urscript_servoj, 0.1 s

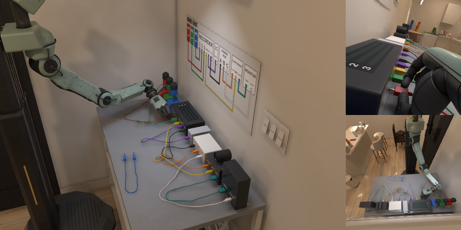R joints -26 38 51 -62 -99 123, 727 74 832, 39 -37 -84, -13 -93 35, 2, tips 21 40 129, 26 68 130, 8 54 76, -14 52 67. Torso joints 601. Base. Camera 211 -1566 1894, 26 81 -52, 95 -32 -1
servoj([-0.4556, 0.6596, 0.8947, -1.0798, -1.7288, 2.1520])
rq_move(251)
set_thumb([0.021, 0.040, 0.129])
set_index([0.026, 0.068, 0.130])
set_middle([0.008, 0.054, 0.076])
set_ring([-0.014, 0.052, 0.067])
set_torso([0.601])
set_base([0.000, 0.000, 0.0000])

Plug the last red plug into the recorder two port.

servoj([-0.4520, 0.6728, 0.8705, -1.0776, -1.7191, 2.1614])
rq_move(255)
set_thumb([0.025, 0.057, 0.120])
set_index([0.027, 0.053, 0.121])
set_middle([0.008, 0.053, 0.076])
